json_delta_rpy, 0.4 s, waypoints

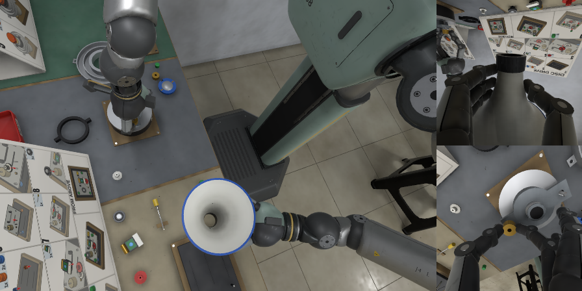R 520 -22 93, 0 -1 -100, -49 -87 1, 15, tips 0 -17 145, 23 79 145, 0 16 146, -23 77 145. L 427 282 174, 89 -44 -12, 45 89 3, 38, tips 0 29 145, 23 -25 146, 0 -26 146, -23 -33 146. Base. Camera 550 296 766, -30 -26 -92, -92 35 20

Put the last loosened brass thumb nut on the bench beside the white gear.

{"right": {"position": {"x": -1.1, "y": 15.9, "z": 18.3}, "rotation": {"roll": 0.1, "pitch": -0.3, "yaw": -13.0}, "grip": 0.01, "thumb": {"thumb_x": 0.0, "thumb_y": 12.1, "thumb_z": -4.6}, "index": {"index_x": 0.0, "index_y": -0.3, "index_z": 0.1}, "middle": {"middle_x": 0.0, "middle_y": -16.7, "middle_z": -6.7}, "ring": {"ring_x": 0.0, "ring_y": 0.7, "ring_z": 0.1}}, "left": {"position": {"x": 0.1, "y": -0.1, "z": 0.2}, "rotation": {"roll": 0.0, "pitch": -0.1, "yaw": -0.3}, "grip": 0.19, "thumb": {"thumb_x": 0.0, "thumb_y": -9.5, "thumb_z": -2.5}, "index": {"index_x": 0.0, "index_y": 5.0, "index_z": -0.7}, "middle": {"middle_x": 0.0, "middle_y": 7.9, "middle_z": -2.0}, "ring": {"ring_x": 0.0, "ring_y": 5.1, "ring_z": -0.6}}, "base": {"forward": -0.3, "left": -0.3, "turn_left": 0.0}}
